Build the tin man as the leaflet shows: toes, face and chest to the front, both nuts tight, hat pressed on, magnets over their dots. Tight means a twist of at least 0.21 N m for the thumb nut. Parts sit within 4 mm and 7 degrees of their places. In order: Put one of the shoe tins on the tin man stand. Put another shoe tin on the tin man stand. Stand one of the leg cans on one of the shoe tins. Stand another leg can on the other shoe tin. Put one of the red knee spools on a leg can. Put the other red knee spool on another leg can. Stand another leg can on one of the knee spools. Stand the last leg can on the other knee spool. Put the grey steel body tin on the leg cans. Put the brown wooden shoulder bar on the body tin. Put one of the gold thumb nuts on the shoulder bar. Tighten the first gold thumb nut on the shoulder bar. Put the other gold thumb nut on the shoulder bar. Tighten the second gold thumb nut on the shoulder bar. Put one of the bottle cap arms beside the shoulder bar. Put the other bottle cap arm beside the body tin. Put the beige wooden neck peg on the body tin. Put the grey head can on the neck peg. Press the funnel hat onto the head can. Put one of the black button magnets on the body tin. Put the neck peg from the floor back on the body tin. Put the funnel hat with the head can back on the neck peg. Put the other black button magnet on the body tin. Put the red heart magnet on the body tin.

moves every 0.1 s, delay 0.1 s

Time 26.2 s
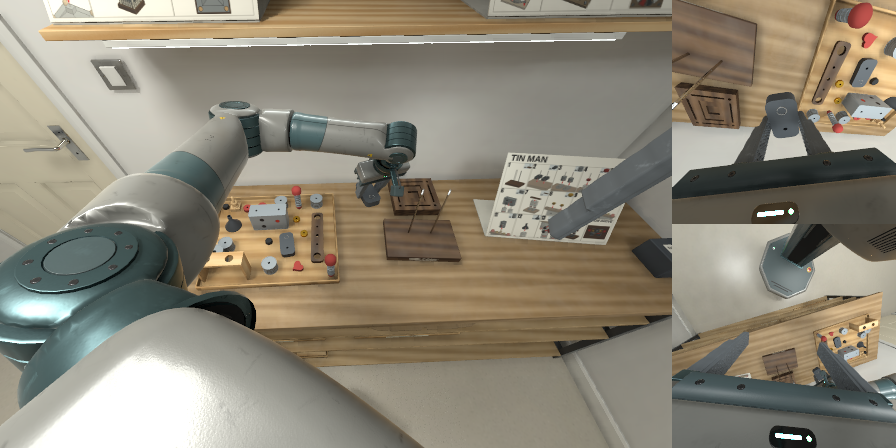C550 R575555282482598509408480534128e650522231 L531638393489591539404500474049e453571370 E536551

L573477491500524499500
L571478489500519499500
L567480488501515499500
L556485488501510500500
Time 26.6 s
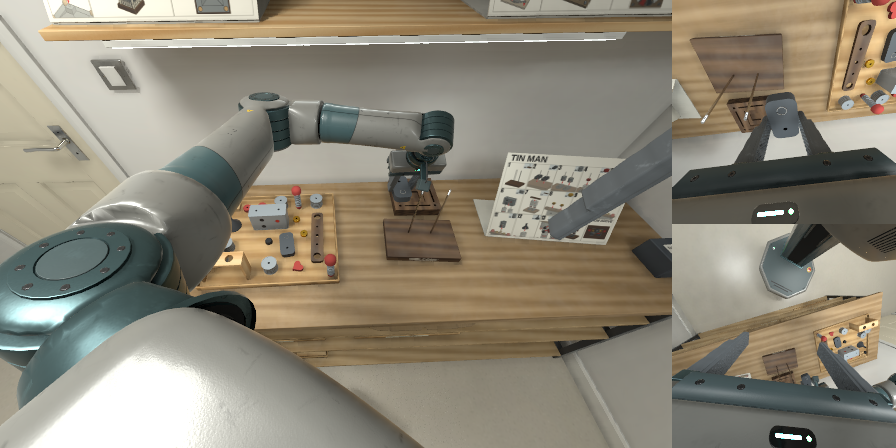C550 R575555282482598509408480534128e650522231 L555631390499591541400500497049e470567369 E536551

L544490489501506500500
L530497492500503500500
L518501495
L509502497
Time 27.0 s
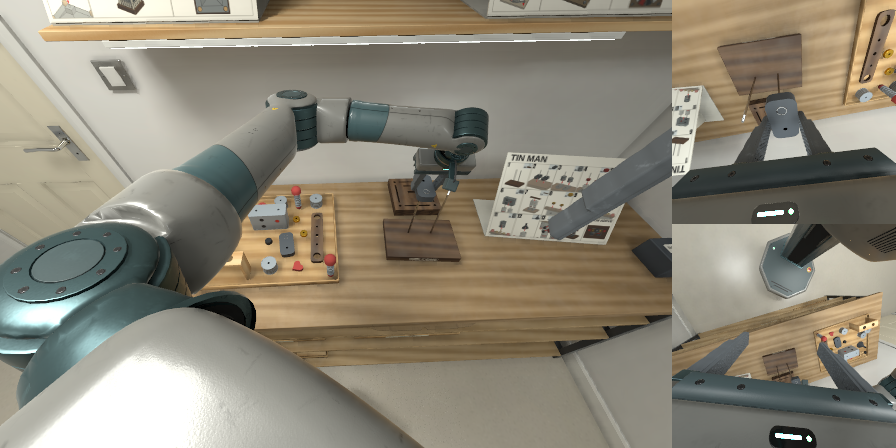C550 R575555282482598509408480534128e650522231 L567629388501591541400499502049e481566368 E536551

hold
hold
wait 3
L498499500
hold
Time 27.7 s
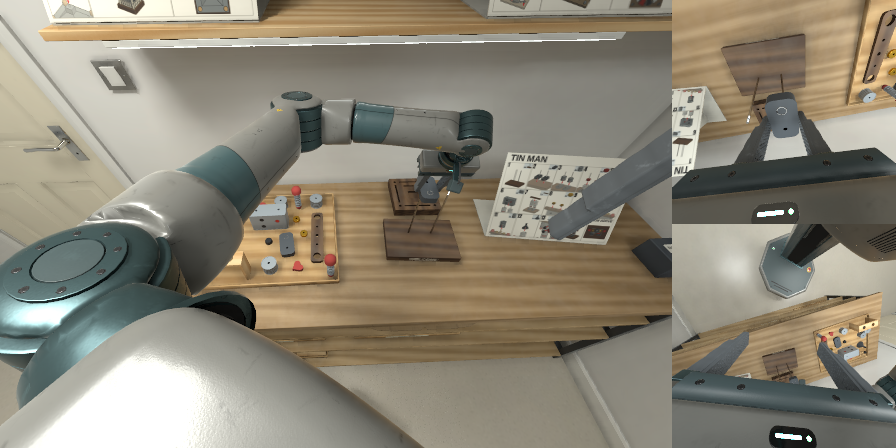C550 R575555282482598509408480534128e650522231 L568630387501591541400500503049e482567367 E536551

hold
hold
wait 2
L498503499
L497507499
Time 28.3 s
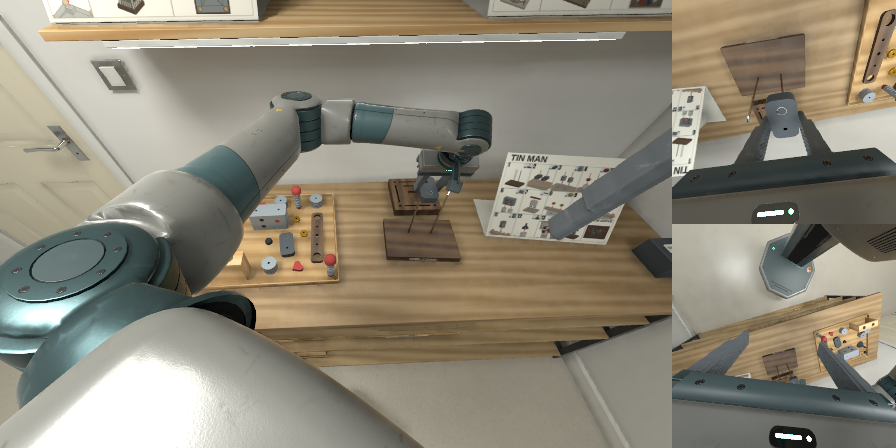C550 R575555282482598509408480534128e650522231 L567630387501591541400500503049e481567367 E536551

L497510499
L497509499
L498506499
hold
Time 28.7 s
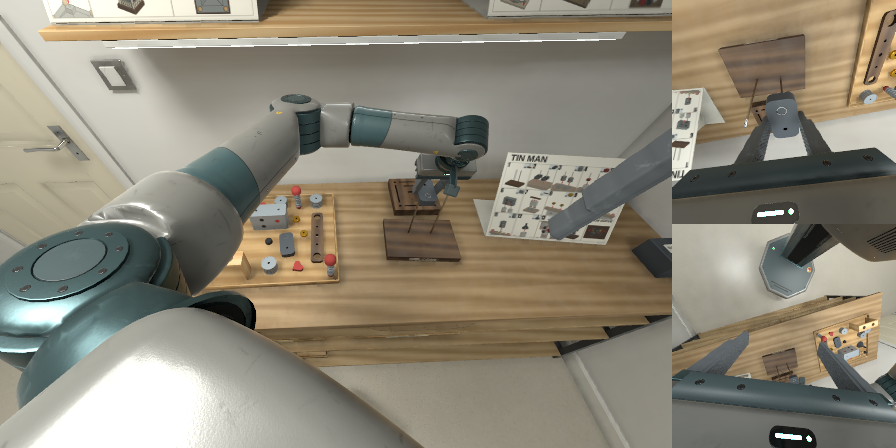C550 R575555282482598509408480534128e650522231 L567633387501591541400500503049e481568367 E536551

hold
hold
L499510499
L499523499
L499539499
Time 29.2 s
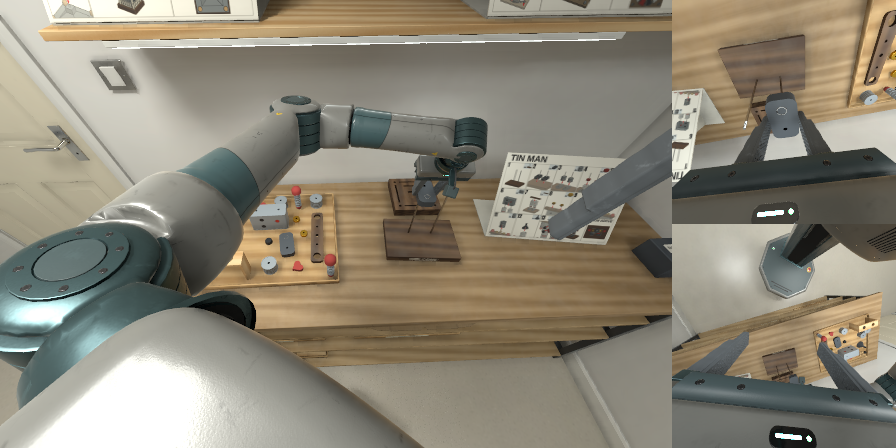C550 R575555282482598509408480534128e650522231 L567635387501591541400500503049e481570367 E536551

L499550499
L499558499
L500559500
L500559499
